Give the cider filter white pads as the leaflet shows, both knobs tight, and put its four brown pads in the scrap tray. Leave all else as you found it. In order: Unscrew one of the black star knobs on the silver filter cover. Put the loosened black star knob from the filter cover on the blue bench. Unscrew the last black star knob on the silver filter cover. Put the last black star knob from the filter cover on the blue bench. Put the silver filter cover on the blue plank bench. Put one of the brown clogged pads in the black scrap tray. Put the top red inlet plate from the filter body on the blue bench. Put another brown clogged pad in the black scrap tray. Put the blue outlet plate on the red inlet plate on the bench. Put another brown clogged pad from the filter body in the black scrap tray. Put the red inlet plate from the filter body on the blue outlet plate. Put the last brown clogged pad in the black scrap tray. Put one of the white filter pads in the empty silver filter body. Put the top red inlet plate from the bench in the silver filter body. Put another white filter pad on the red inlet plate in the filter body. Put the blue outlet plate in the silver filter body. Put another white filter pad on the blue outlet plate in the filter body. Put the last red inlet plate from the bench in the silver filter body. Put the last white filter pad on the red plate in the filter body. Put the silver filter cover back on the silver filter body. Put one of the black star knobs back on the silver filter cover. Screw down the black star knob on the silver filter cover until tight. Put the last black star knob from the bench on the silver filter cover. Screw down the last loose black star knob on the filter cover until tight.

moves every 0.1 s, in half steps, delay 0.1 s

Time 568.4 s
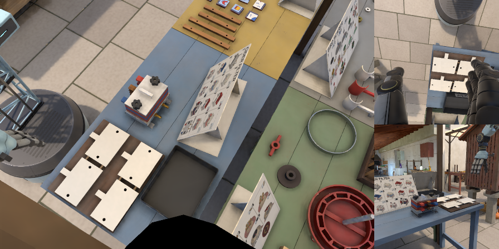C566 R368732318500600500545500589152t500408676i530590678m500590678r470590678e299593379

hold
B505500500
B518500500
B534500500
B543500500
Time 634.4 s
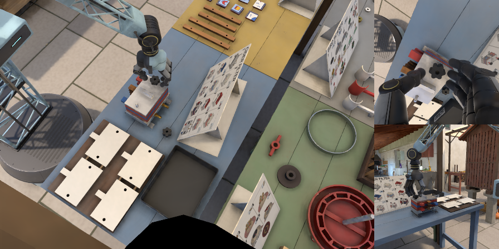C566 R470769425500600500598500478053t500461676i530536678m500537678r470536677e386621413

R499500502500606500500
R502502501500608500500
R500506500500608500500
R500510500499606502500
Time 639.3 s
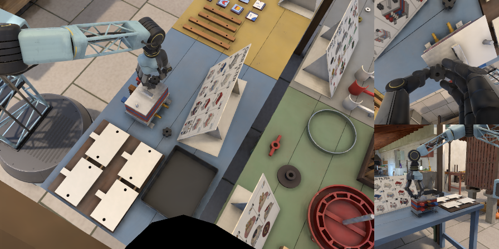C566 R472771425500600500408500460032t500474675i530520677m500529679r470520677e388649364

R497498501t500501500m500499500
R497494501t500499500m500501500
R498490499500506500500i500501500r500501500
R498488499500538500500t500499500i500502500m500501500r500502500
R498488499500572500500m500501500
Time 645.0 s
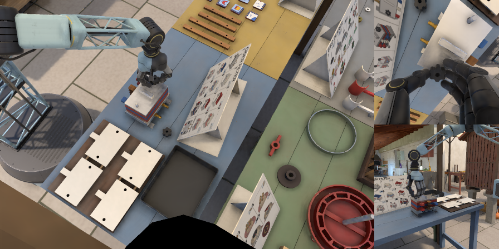C566 R472771425500600500400500496032t500474675i530522677m500529678r470522677e388642371

R497468501t500508498m500490498
R498464499t500507498m500491498
R498474499t500503499i500502501m500492498r500502501
Rt500501500
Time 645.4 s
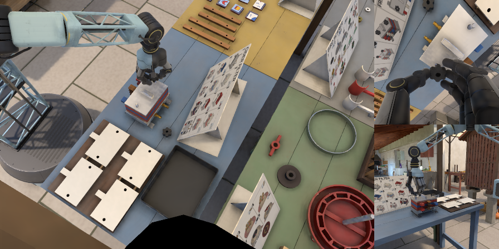C566 R471764425501600500400501494032t500475675i530522677m500530679r470522677e386639371

Rr500502501
hold
Rt500504499i500501500m500493498
R506496501500514500500
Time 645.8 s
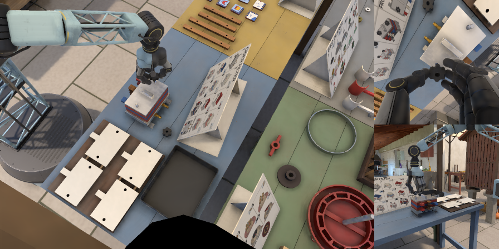C566 R471764425500600500400500494032t500473676i530523678m500528678r470523678e386639371

R517488501500540500500
R530480502500568500500
R537474501500590500500t500506499i500499500e509484539
R539474502500600500500t500507498m500493498r500499499
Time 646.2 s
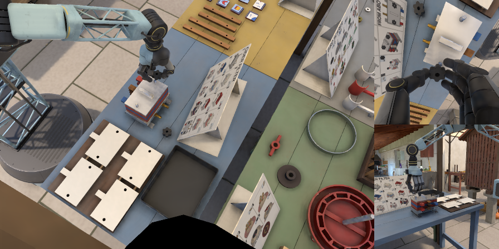C566 R476761425500600500406500535032t500473676i530524678m500528678r470523678e387637376

R539476502500602500500t500508497i500498499m500492498
R538480504500602500500m500491498r500498499
R536486503500602500500
R535492500498604499500t500508498i500498500m500489497
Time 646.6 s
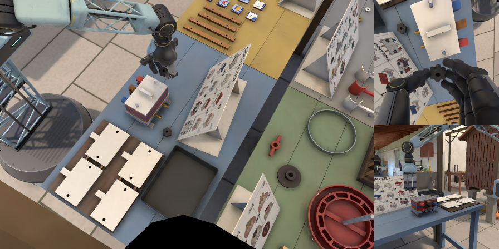C566 R484757426500600500453500588032t500475675i530522677m500529679r470522677e389634386

R530498501498602499500r500499500
R528504502498598499500i500499500e515502540
R526512501500598500500t500507498
R524518500500598500500t500506498m500490497
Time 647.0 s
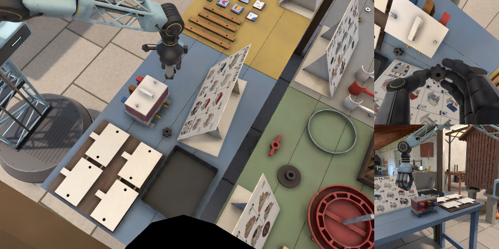C566 R490758426500600500522500598031t500475675i530520677m500529679r470521677e393634395

R522524501501598498500i500501500
R519530502499600497500t500505499m500491498r500501501
R516538498498600499500m500490498
R515546500500600500500m500489497
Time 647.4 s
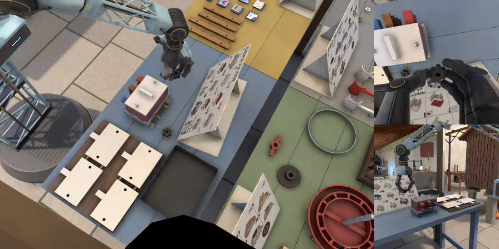C566 R494764426500600500580500560032t500474676i530521677m500530679r470522677e397636404

R515554500500602500500
R513562499499602497500m500491498
R513570499498600499500t500505499i500501501m500492498
R511586500500594500500t500504499
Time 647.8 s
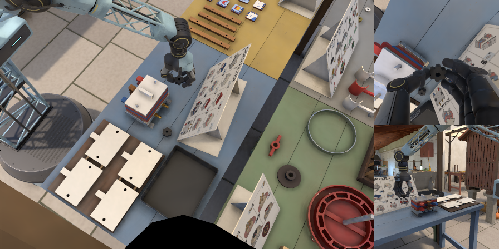C566 R497776426499600500600501493032t500474676i530521677m500529679r470522678e402643413

R511600500501584498500r500501500
R506604501499560497500
R504594502499534497500t500503499
R502572501499514497500i500501500m500493498
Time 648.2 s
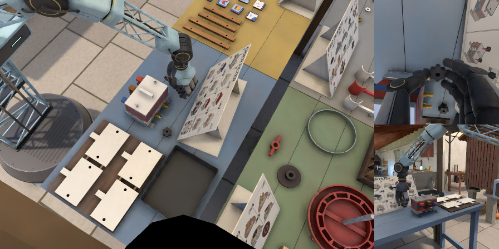C566 R498796427499600500587501451032t500474676i530522678m500529679r470523678e408655419

R498548499
R497522501t500504499m500492498
hold
Rt500505498i500499499m500491498
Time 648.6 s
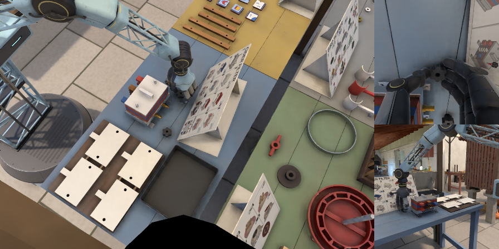C566 R498802426500600500586499449032t500474676i530523678m500529678r470523678e410659420

Rr500499499
Rt500506498
R500502500501500503500t500503499m500494499
Rt500501500m500499500r500501501
R498500499t500499500i500501501m500501500
R497498501500500500500i500502501r500502501
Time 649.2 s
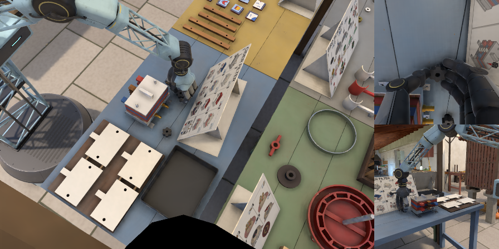C566 R499802426500600500586500449032t500473676i530522677m500529678r470522677e410659419

Rt500499500i500503501m500501500r500502500
R500496500t500498500m500501500r500502500
R498484499t500495500i500505500m500504500r500505500
R498454499500502500500t500491500i500509500m500508499r500509500
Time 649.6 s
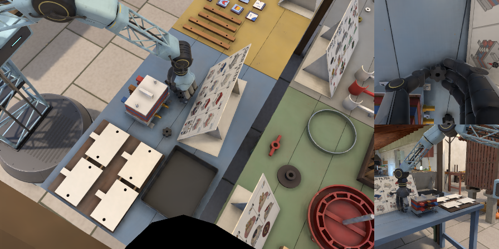C566 R498802426500600500586500449036t500472676i530525678m500531679r470525678e410658420

R493420497500514500500t500490500i500511500m500508499r500511500e474442495
R479392488499542497500m500505500
R461384480499570497500m500501500
R443388475498592499500m500499500
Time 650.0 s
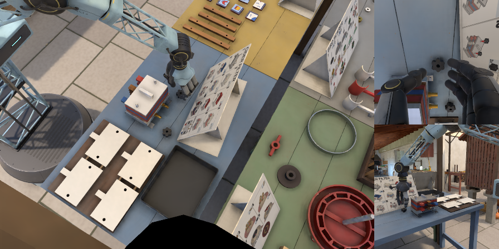C566 R496785425501600499575499433053t500462676i530535678m500539678r470535678e402642421

R432400472497602501500m500498500
R418418463497608501500
R408434456497608501500
R404454455497602503500
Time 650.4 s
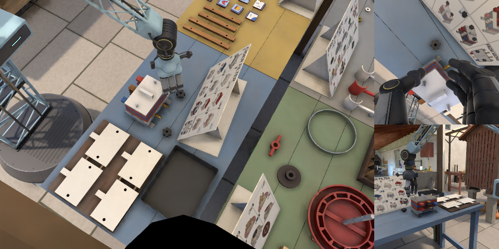C566 R481766419501600498513497401053t500461676i530536678m500537678r470536678e389623428

R409476459497590503500
R426506469497572503500
R447530476497550503500
R471548487498528504500
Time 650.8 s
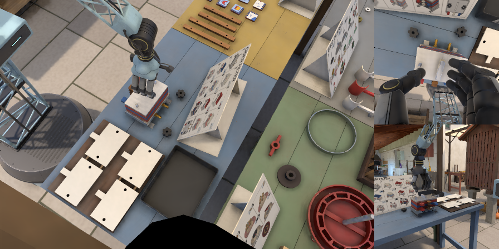C566 R465763411499600496456496410052t500461676i530536678m500537678r470536678e382616433

R487552494
R496544500499502502500
R497534501
R500520500
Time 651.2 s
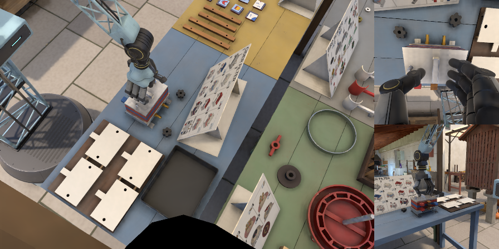C566 R462773410497600496449495414052t500461676i530536678m500537678r470536678e386621434

hold
hold
hold
Rt500503500i500496500m500496500r500497500
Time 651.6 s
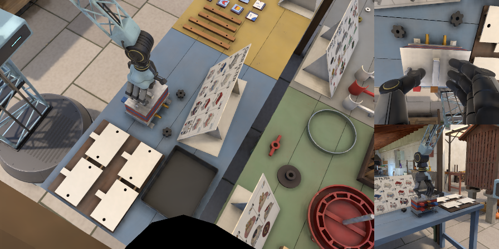C566 R462774410497600496449495414052t500462676i530536678m500537678r470536678e387621434

R501504498t500505500i500495500m500495500r500496500
Rm500495500r500496500
Ri500495500m500495500r500496500
Rt500505500i500495500m500495500r500496500
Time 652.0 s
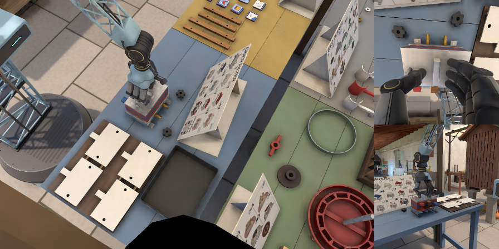C566 R462774410498600496449496414045t500464676i530532678m500532678r470533678e387621434

Ri500495500m500495500r500496500
Rt500505500i500495500m500495500r500496500
Rt500505500i500495500m500495500r500496500
Ri500495500m500495500r500496500
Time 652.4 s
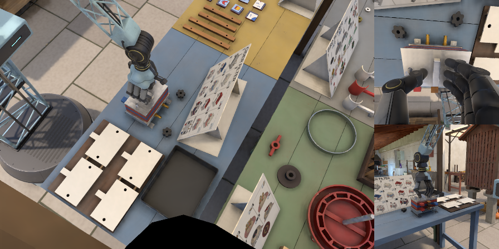C566 R462774410498600496449496414035t500468676i530525678m500526678r470528678e387621434

Rt500504500i500495500m500495500r500496500
Rt500504500i500495500m500495500r500496500
Rt500504500i500495500m500495500r500496500
Rt500504500i500495500m500495500r500496500
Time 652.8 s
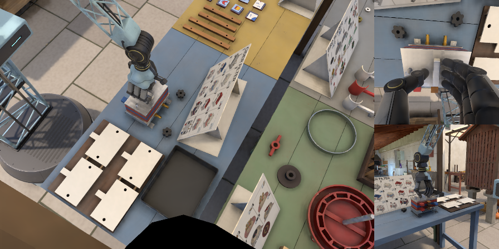C566 R462774410498600496449495414026t500471676i530520678m500520678r470523678e387621434

Rt500504500i500495500m500495500r500496500
Rt500504500i500495500m500495500r500496500
Rt500504500i500495500m500495500r500496500
Rt500504500i500501500m500499500r500496500
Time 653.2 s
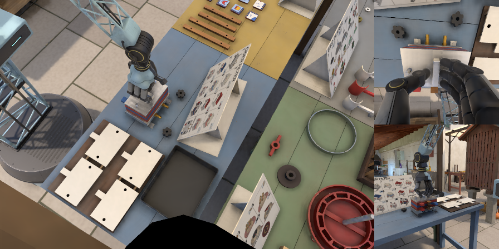C566 R462774410498600496449495414018t500474675i530516678m500516678r470519678e387621434

Rt500504501m500501500r500496501
R500504500t500504500r500496500
Rt500504500r500495500
Rt500505500r500499500
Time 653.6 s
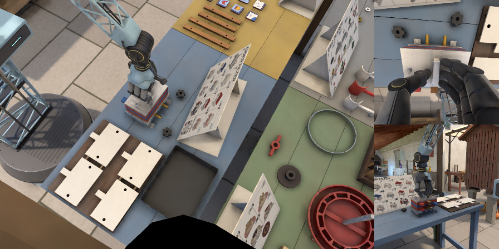C566 R462774410498600496449495414015t500479676i530517678m500516678r470515679e387621434

R498502499t500505500
R498486499t500503499i500498499m500497499r500497499
R499468497t500510496i500494498m500493498r500492497
R501450498t500517492i500490496m500489496r500488495
R500444500t500520491i500490496m500489496r500488495
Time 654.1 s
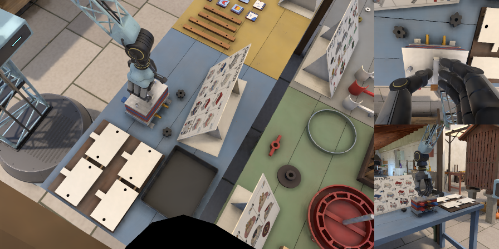C566 R462769410497600496449495414003t500485674i530512677m500511677r470510677e384618434

R500464500i500492497m500492497r500492497
R500486500t500510496i500494499m500493498r500495499
Rt500493505i500505504m500501502r500506504
Rt500495505i500504504m500498501r500504504
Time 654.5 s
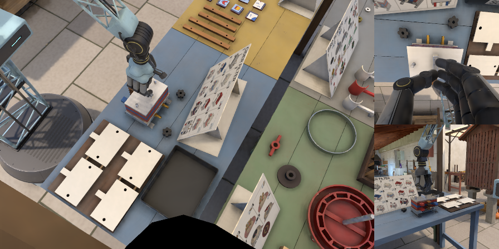C566 R462764410497600496449495414000t500492672i530505675m500511677r470503675e382616434

Rt500496504i500502503m500497501
Rt500492502i500508501m500506500r500510501
Rt500490500i500511500m500510500r500513500
Rt500488500i500514500m500514500r500516500
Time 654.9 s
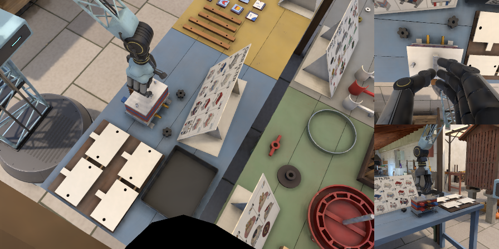C566 R462764410497600496449495414007t500483676i530514678m500514678r470513678e382616434

Rt500487500i500513500m500513500r500514500
Rt500489500i500510500m500510500r500511500
hold
Rt500496500
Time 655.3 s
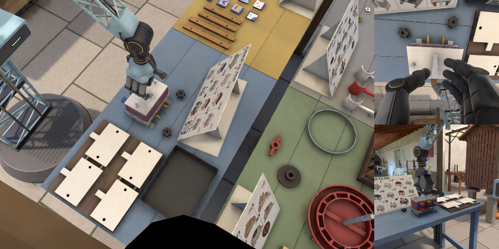C566 R462764410497600496449495414033t500471676i530527678m500527678r470527678e382616434

hold
Rm500501500
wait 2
R500518500
R501534498501502498500
R501542498
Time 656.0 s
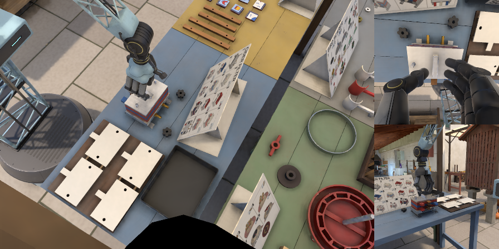C566 R462766410497600496449495414036t500469676i530528678m500528678r470529678e384618434

R500534500
R499526502
R499522502
R500512500
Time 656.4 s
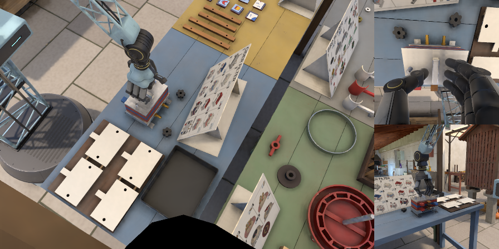C566 R462773410498600496448495415036t500469676i530528678m500528678r470529678e386621434

hold
hold
R500502500
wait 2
Rt500501500i500499500m500498500r500499500
R501502498t500504500i500496500m500495500r500496500
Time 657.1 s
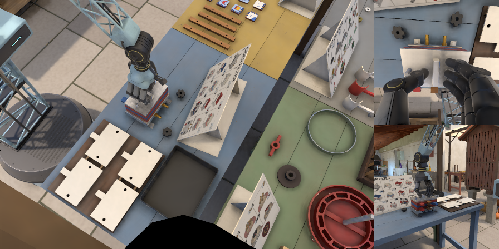C566 R462774410498600496448496415035t500470675i530528678m500528678r470529678e387621434

hold
Ri500496500m500495500r500496500
Rt500504500i500496500m500495500r500496500
Ri500496500m500495500r500496500
